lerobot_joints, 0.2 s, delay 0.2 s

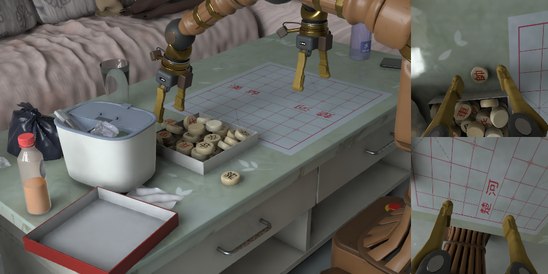R joints 107 8 63 93 107 66 -102, 430 8 99, 0 0 -100, 0 -100 0, 100. L joints 105 2 -7 50 7 -41 0, 659 290 44, 24 3 -97, 14 -99 0, 68. Torso joints 8. Camera -358 1169 631, 64 -63 -44, -71 -70 -3
{"right_j1.pos": 107.4, "right_j2.pos": 7.5, "right_j3.pos": 63.3, "right_j4.pos": 93.2, "right_j5.pos": 106.5, "right_j6.pos": 65.6, "right_j7.pos": -101.9, "right_grip.pos": 100, "left_j1.pos": 105.3, "left_j2.pos": 1.8, "left_j3.pos": -6.6, "left_j4.pos": 50.2, "left_j5.pos": 7.2, "left_j6.pos": -40.7, "left_j7.pos": 0.3, "left_grip.pos": 68, "t1.pos": 7.5}

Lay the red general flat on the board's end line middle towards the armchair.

{"right_j1.pos": 107.4, "right_j2.pos": 7.5, "right_j3.pos": 63.3, "right_j4.pos": 93.2, "right_j5.pos": 106.5, "right_j6.pos": 65.6, "right_j7.pos": -101.9, "right_grip.pos": 100, "left_j1.pos": 102.6, "left_j2.pos": 2.3, "left_j3.pos": -6.4, "left_j4.pos": 48.6, "left_j5.pos": 7.2, "left_j6.pos": -39.5, "left_j7.pos": 0.1, "left_grip.pos": 68, "t1.pos": 7.5}
